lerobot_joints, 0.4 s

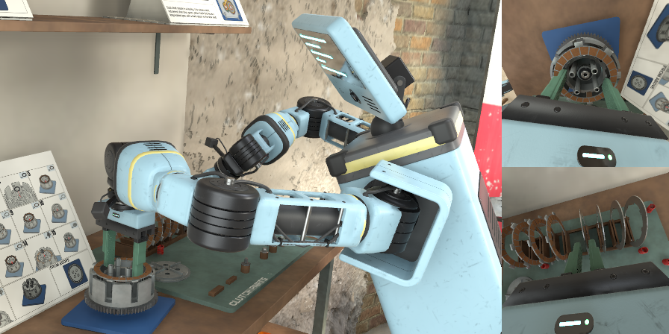R joints 130 26 -105 109 -128 78 -84, 592 -95 115, 70 -6 -71, -9 -100 0, 14. L joints 129 56 -99 94 -83 91 113, 531 343 102, 0 0 -100, 97 -26 0, 66. Torso joints 408. Base. Camera -59 1377 602, 31 -92 -24, -94 -34 9
{"right_j1.pos": 129.8, "right_j2.pos": 26.4, "right_j3.pos": -105.1, "right_j4.pos": 109.5, "right_j5.pos": -127.6, "right_j6.pos": 78.3, "right_j7.pos": -84.0, "right_grip.pos": 13, "left_j1.pos": 128.8, "left_j2.pos": 55.6, "left_j3.pos": -98.7, "left_j4.pos": 94.3, "left_j5.pos": -83.0, "left_j6.pos": 91.0, "left_j7.pos": 113.2, "left_grip.pos": 60, "t1.pos": 408.4, "forward.pos": 0.0, "left.pos": 0.0, "turn_left.pos": 0.0}

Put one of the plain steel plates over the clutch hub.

{"right_j1.pos": 128.3, "right_j2.pos": 25.7, "right_j3.pos": -106.0, "right_j4.pos": 106.7, "right_j5.pos": -129.1, "right_j6.pos": 76.5, "right_j7.pos": -84.9, "right_grip.pos": 13, "left_j1.pos": 128.1, "left_j2.pos": 55.6, "left_j3.pos": -98.9, "left_j4.pos": 94.5, "left_j5.pos": -83.5, "left_j6.pos": 90.2, "left_j7.pos": 113.3, "left_grip.pos": 65, "t1.pos": 408.4, "forward.pos": 0.0, "left.pos": 0.0, "turn_left.pos": 0.0}
